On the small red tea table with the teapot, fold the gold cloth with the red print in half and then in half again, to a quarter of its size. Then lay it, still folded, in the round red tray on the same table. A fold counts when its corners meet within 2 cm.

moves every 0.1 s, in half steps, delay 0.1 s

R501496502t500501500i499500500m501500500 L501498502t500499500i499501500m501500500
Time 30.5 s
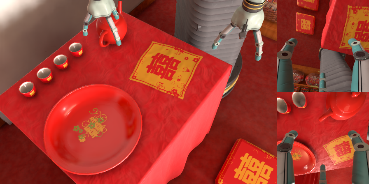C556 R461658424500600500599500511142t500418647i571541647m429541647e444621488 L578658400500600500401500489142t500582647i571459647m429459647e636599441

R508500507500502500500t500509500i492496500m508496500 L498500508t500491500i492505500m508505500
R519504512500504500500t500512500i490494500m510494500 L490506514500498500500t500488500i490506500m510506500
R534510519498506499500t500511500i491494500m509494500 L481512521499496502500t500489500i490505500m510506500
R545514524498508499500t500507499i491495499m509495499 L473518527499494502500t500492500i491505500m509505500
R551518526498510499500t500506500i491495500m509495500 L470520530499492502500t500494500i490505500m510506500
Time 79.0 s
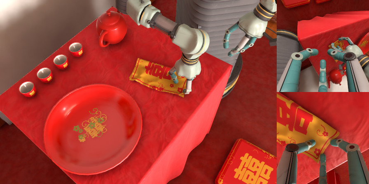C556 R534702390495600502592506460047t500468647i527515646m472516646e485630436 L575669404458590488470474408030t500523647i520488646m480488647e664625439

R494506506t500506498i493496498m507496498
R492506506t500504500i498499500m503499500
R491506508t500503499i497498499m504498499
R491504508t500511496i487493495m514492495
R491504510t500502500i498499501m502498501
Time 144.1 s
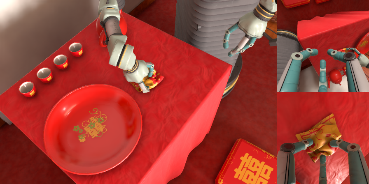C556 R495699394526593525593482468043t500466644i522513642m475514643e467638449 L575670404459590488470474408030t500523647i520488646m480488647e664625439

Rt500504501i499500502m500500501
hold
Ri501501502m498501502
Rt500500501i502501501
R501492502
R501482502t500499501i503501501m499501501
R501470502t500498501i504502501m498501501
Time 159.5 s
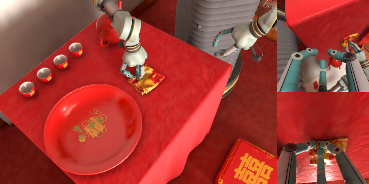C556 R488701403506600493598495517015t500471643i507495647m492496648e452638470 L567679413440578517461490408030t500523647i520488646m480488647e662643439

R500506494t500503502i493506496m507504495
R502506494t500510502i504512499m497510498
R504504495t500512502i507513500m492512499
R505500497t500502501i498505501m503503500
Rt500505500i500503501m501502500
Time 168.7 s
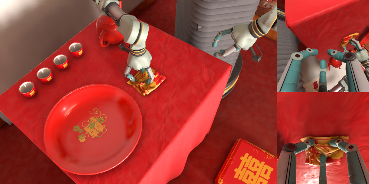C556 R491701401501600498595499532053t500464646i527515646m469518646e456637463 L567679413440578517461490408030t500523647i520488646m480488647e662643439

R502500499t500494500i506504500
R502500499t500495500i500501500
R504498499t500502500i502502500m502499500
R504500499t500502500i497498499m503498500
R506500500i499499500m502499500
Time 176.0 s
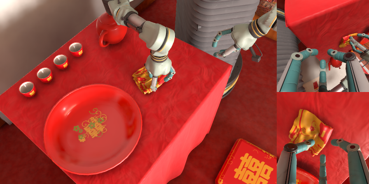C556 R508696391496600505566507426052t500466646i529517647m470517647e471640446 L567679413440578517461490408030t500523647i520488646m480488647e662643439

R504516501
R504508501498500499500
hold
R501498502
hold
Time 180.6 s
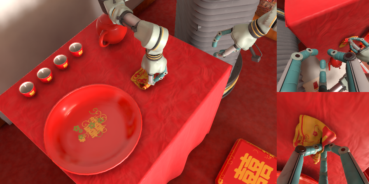C556 R504698395497600504566505425001t500491643i506506643m494506643e466642451 L567679413440578517461490408030t500523647i520488646m480488647e662643439

R495472509t500513493m515489489
Ri485488488
hold
Ri484488488
hold
R501494502m515488488
R498484506500492500500
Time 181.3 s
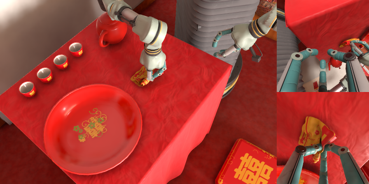C556 R503693396497600504566505425001t500491643i506506643m495506643e465639452 L567679413440578517461490408030t500523647i520488646m480488647e662643439

R498468508499482502500
R495450511499470502500
R492438512499462504500
R486434510499458504500
R483434507499456504500
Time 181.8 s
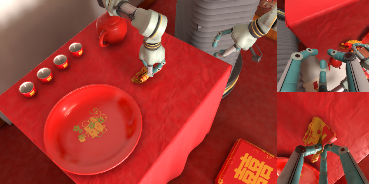C556 R502686397495600503577505436001t500491643i506506643m494506643e464635453 L567679413440578517461490408030t500523647i520488646m480488647e662643439

R481444500501456502500
R481454494501456502500
R482468490501456504500
R484476491499456504500
R486482491499454504500
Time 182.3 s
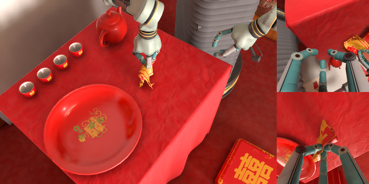C556 R497675397493600501594507466001t500491644i505506643m494506643e463627454 L567679413440578517461490408030t500523647i520488646m480488647e662643439

R488484492499456504500
R486484490499456504500
R487484488499456504500
R485486487499456504500
R485488487499456504500
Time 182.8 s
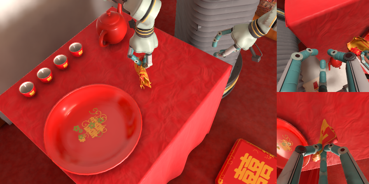C556 R494672394490599497600510500001t500490644i505506643m494506643e462623455 L567679413440578517461490408030t500523647i520488646m480488647e662643439

R484488485499456504500
R482486484499456504500
R482486484499456504500
R482488484499454504500
R482488484499456504500
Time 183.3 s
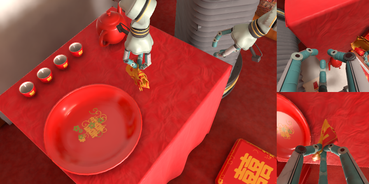C556 R490670390489599493593512533001t500490644i505506643m494505643e462621455 L567679413440578517461490408030t500523647i520488646m480488647e662643439

R480488483499456504500
R482488484499456504500
R480488483499456504500
R482486484499456504500
R482486482499456504500
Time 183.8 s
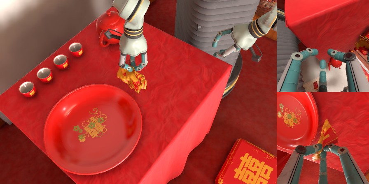C556 R485668385490599489574515566001t500490644i504506643m494505643e462619456 L567679413440578517461490408030t500523647i520488646m480488647e662643439

R482488482499454504500
R482488484499456504500
R483488486499462504500
R488490490498472501500
R495492494498482501500
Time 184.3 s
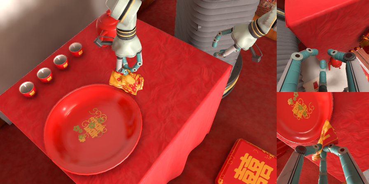C556 R481666381492599486550517585001t500490644i504506643m494505643e462618456 L567679413440578517461490408030t500523647i520488646m480488647e662643439

hold
R501496502
hold
hold
hold
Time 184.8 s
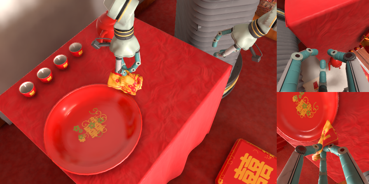C556 R480666380492598484543518588001t500490644i504506643m494505643e462618456 L567679413440578517461490408030t500523647i520488646m480488647e662643439

hold
hold
R489496488497492503500
R475496471492484506500
R458496454486474510500
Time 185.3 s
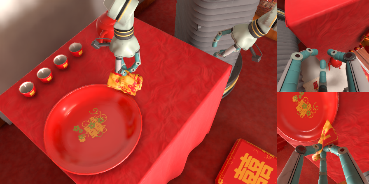C556 R479666380492598484543518589001t500490644i504506643m494505643e462618456 L567679413440578517461490408030t500523647i520488646m480488647e662643439

R449494442482466511500
R442494436479462513500
R441494434479462514500
R441496434479462514500
R441494434479462514500
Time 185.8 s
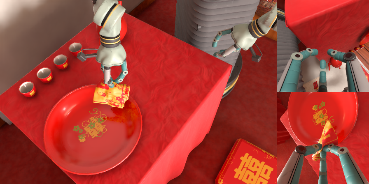C556 R466665365490594468515533593001t500490644i504505643m493505643e464620453 L567679413440578517461490408030t500523647i520488646m480488647e662643439

R440494436479462514500
R440494436479462514500
R446496437479460514500
R456498440477462514500t500515492
R472508435469474513500
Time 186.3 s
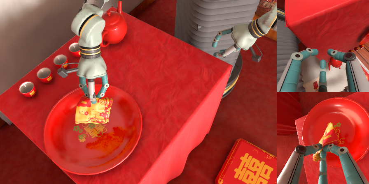C556 R453665349493587451483547587000t500490644i504505643m493505643e470623447 L567679413440578517461490408030t500523647i520488646m480488647e663643439

R488520431464488510500
R501538442465498506500m517489488
R505552464470500503500
R502558499483502501500
R497558524496500499500
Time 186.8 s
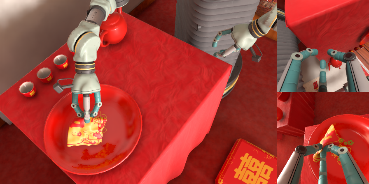C556 R451671336493574433473563573001t500490644i504505643m493505644e472631445 L567679413440578517461490408030t500523647i520488646m480488647e663643439

R495552538507500498500
R495548538513500500500
R497544537515500498500
R496540534515500498500
R495540536515500498500
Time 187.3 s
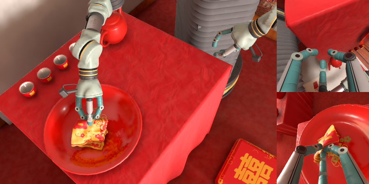C556 R449684342493576436473561575001t500490644i504505643m493505644e467637450 L567679413440578517461490408030t500523647i520488646m480488647e663643439

R493540536515500498500
R495540538517500499500
R493538536517500499500
R494530532515500498500
R497522524513500498500
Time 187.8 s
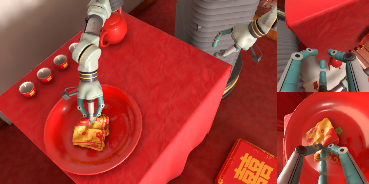C556 R447694350494584446474551582001t500490644i504506643m493505644e465639451 L567679413440578517461490408030t500523647i520488646m480488647e663643439

R499510516
hold
R503498505
hold
R503496503
hold
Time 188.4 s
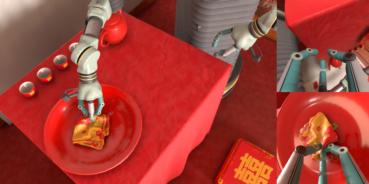C556 R446698353495587451475547585000t500490644i504506643m493505644e466639451 L567679413440578517461490408030t500523647i520488646m480488647e663643439

hold
hold
R503494505
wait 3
R505478497495496503500 L499484498
R507458490490494505500 L495472494
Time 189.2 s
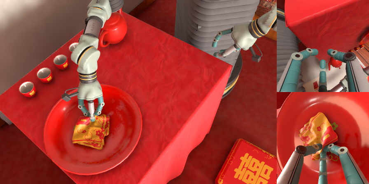C556 R447697353495587451475547585000t500490644i504506643m493505644e466639451 L567679413440578517461490408030t500523647i520488646m480488647e663643439

R510432480485490508500 L493454489
R512420474483486509500 L491444487
R511412470480484511500 L491438483
R512412468480484511500 L491438483
R514414467480486511500 L491438483
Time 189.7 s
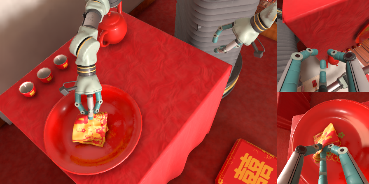C556 R448682347495580440464554576000t500490644i504506643m493505644e464635452 L565669409440578517461490408030t500523647i520488646m480488647e659637437

R520418462480486511500 L491438483
R538434459480486511500 L491436483
R557452457483486509500 L488438484
R573476460485488508500 L489438482
R579488461488490507500 L490440484
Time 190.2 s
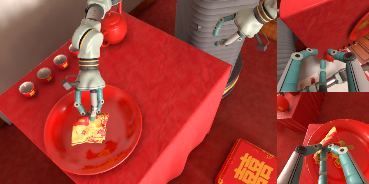C556 R455668337496570429452561563000t500490644i504505643m493505644e466631450 L562656405440578517461490408030t500523647i520488646m480488647e654627436

R572498470488492505500 L493448488
R555498479491494503500 L494460492
R532498491 L497476495
R516496496
hold
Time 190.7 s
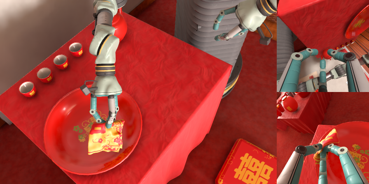C556 R468668331498565424447564556000t500490644i504505643m493505644e470633447 L560647402440578517461490408030t500523647i520488646m480488647e648619436

hold
hold
hold
hold
hold
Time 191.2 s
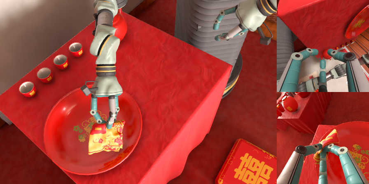C556 R468668331498565424447564556000t500490644i504505643m493505644e470633446 L560647402440578517461490408030t500523647i520488646m480488647e648619436

hold
hold
hold
hold
hold
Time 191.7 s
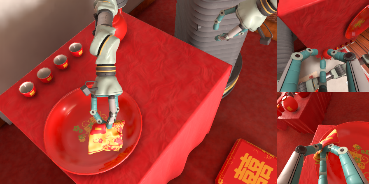C556 R468668331498565424447564556000t500490644i504505643m493505644e470633446 L560647402440578517461490408030t500523647i520488646m480488647e648619436

hold
hold
hold
hold
L501498504504494499500
L501498504509484499500
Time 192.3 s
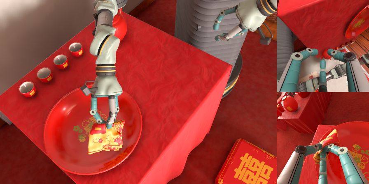C556 R468668331498565424447564556000t500490644i504505643m493505644e470633446 L560647402440578517461490408030t500523647i520488646m480488647e648619436

L503498505516474496500
L503496503518468495500
L503496503520464496500
L501498502520464496500
L503498503518468495500
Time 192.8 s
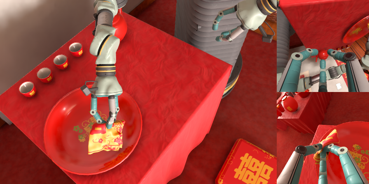C556 R468668331498565424447564556000t500490644i504505643m493505644e470633446 L560647402439578514479501402030t500523647i520488646m480488647e650620436

L501498502514476496500
hold
hold
hold
R500504506
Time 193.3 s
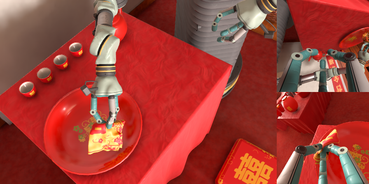C556 R468668331498565424447564556000t500490644i504505643m493505644e470633446 L560647402439578512495511401030t500523647i520488646m480488647e651620436

R497514510501500498500
R493526515501498496500
R492532519502498494500
R490536520502498494500
R489536522502496494500
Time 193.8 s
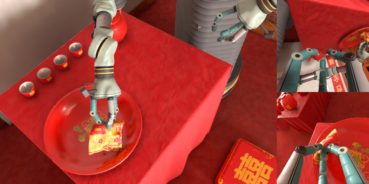C556 R466674333501566425448565556000t500490644i504505643m493505644e468636448 L560647402439578512495511401030t500523647i520488646m480488647e651620436

R487534523502496492500
R484532526503496490500
R483526528504496489500
R479522533504494489500
R477516535505494489500
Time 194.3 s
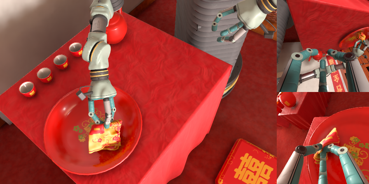C556 R463681338507567426451567556000t500490644i504505643m493505644e465639451 L560647402439578512495511401030t500523647i520488646m480488647e651620436

R476514537507494490500
R476510537508494488500
R476508537507494490500
R479506533507496492500
R486502525504496493500
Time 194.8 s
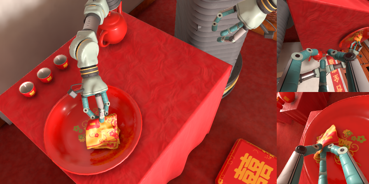C556 R457685345516570431454568558001t500490644i504505643m493505644e462641455 L560647402439578512495511401030t500523647i520488646m480488647e651620436

R493500517
R500498508
hold
hold
R496500507502496507500
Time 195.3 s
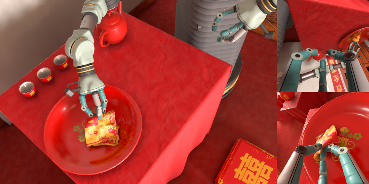C556 R455686347519571432455568558001t500490644i504505643m493505644e461641457 L560647402439578512495511401030t500523647i520488646m480488647e651620436

R486508510502492515500
R476514516503486526500
R469518520503482530500
R464518522502478534500
R461518524502478534500
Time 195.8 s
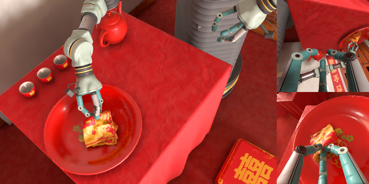C556 R451689350514575435441559555000t500490644i504505643m493505644e461641457 L560647402439578512495511401030t500523647i520488646m480488647e651620436

R461514524501480532500
R457508524500482527500
R454502526499484523500m517489487
R454500528498484520500
R456498528499484518500
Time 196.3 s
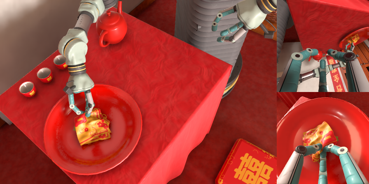C556 R440692355507577437422544544000t500490644i504505643m493505644e459641459 L560647402439578512495511401030t500523647i520488646m480488647e651620436

R458498527499484518500
R463496524497486516500
R473496519498490512500
R486496512
R496496507499498502500
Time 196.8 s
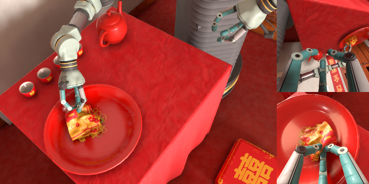C556 R432693359504577436413534535000t500490644i504505643m493505644e457641462 L560647402439578512495511401030t500523647i520488646m480488647e651620436

hold
R503496503
hold
R505494504499500502500
R508478500502500507500
R514460496505502512500
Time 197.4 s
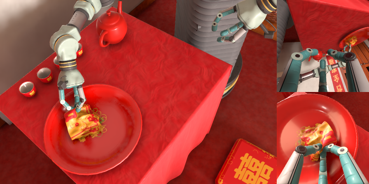C556 R431693359504577436412534535000t500490644i504505643m493505644e456641463 L560647402439578512495511401030t500523647i520488646m480488647e651620436

R520436489509502519500
R523424486511504524500
R522418488514504529500
R517422491515506532500
R512430495517508534500
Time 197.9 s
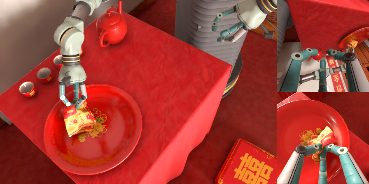C556 R434679357490581442409516539000t500490644i504505643m493505644e458632459 L560647402439578512495511401030t500523647i520488646m480488647e651620436

R507438498517510534500
R503446505516510536500
R500454506517510534500
R497466510521510534500
R495474509524510532500
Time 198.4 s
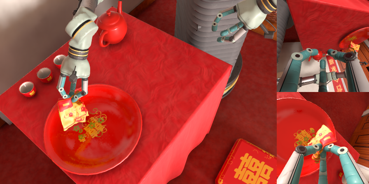C556 R434667357464581454412486545001t500490644i504505643m493505644e463623454 L560647402439578512495511401030t500523647i520488646m480488647e651620436

R495484511524512532500
R493488510524512532500
R490494512524512530500
R491496514525510529500
R492496512521510525500
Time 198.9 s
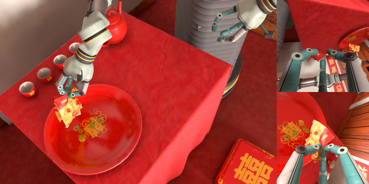C556 R432665359444578471421460547001t500490644i504505643m493505644e471620447 L560647402439578512495511401030t500523647i520488646m480488647e651620436

R495496511515508519500
R498496508509504511500
hold
R503496505501500502500
hold
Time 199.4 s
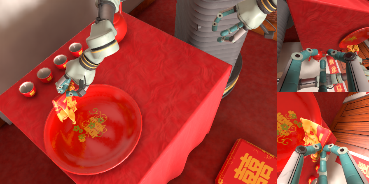C556 R430665361433572483430445545001t500490644i504505643m493505644e477620441 L560647402439578512495511401030t500523647i520488646m480488647e651620436

hold
hold
hold
hold
hold
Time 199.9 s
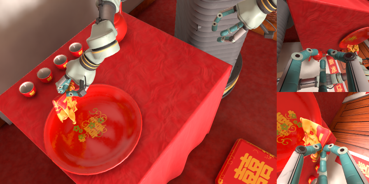C556 R430665360432572483430445545001t500490644i504505643m493505644e477620441 L560647402439578512495511401030t500523647i520488646m480488647e651620436

hold
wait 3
R505506504498500499500
R510518503
R515534500496500499500
R520542498
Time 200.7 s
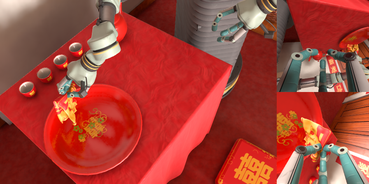C556 R431668360433572482430445546001t500490644i504505643m493505644e477622442 L560647402439578512495511401030t500523647i520488646m480488647e651620436

R525544495496498499500
R530542492
R534538492
R536536490499500498500
R539534489497500497500
